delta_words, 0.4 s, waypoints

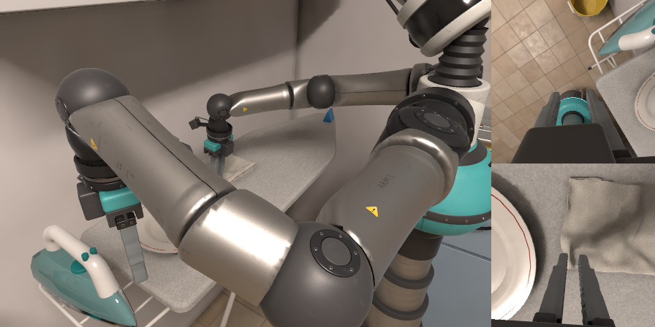R -97 511 816, -11 99 12, 58 -3 81, 14. L -160 337 323, -1 100 0, -47 0 88, 36. Camera 1435, -1 50 87, 100 3 0

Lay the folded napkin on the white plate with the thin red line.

R left 23 up 26 away 3 tipaway 7 tipleft 13 L right 0
